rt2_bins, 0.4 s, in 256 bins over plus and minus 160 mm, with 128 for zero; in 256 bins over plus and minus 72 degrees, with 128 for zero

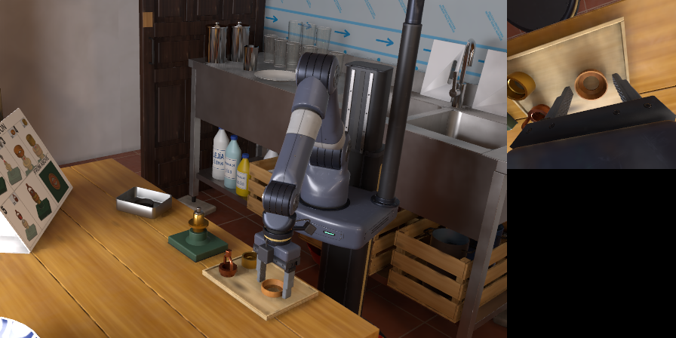R 529 125 28, 0 0 -100, 23 97 0, 78. Camera 1556 733 786, -77 -52 -36, -57 82 6

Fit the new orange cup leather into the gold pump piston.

0 128 128 125 128 128 128 75
